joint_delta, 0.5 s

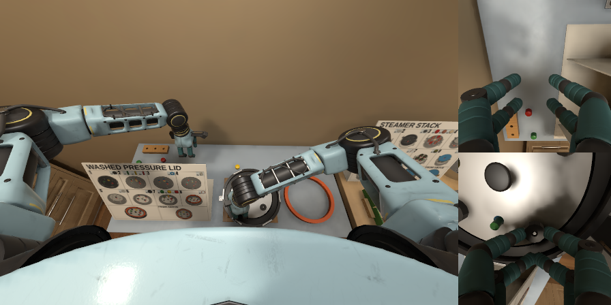R joints 66 23 -117 119 50 -67 -87, 233 -27 86, -3 8 -100, -97 -26 1, 18, tips 18 -17 129, 19 17 130, -19 5 126, -19 -5 126. L joints 81 42 -107 98 79 -69 58, 460 171 156, 0 0 -100, -100 3 0, 34, tips 18 25 131, 19 -25 131, -19 -25 131, -19 25 131. Torso joints 908. Base. Head 0 60. Camera 121 0 730, 49 0 -87, 0 -100 0

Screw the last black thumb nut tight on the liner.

R480510519502484484588485t501528486i499460473m500474482r500526482 L500501500501500500500499t500501500i500500500m500500500r500500500 B500500500
